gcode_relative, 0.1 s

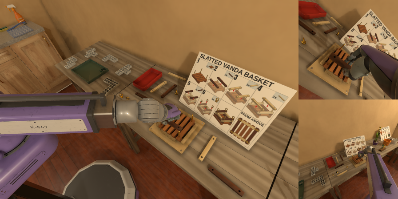R 465 -407 908, 0 1 -100, 99 -13 0, 16, tips 15 33 122, 24 64 123, 6 64 123, -8 30 74, -18 31 66. Base. Camera 129 -619 1485, 51 45 -73, 53 -83 -14

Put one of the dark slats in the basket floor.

G91 G1 X1.1 Y-0.4 Z-4.2 A0.2 B0.5 C-0.2 S0.7
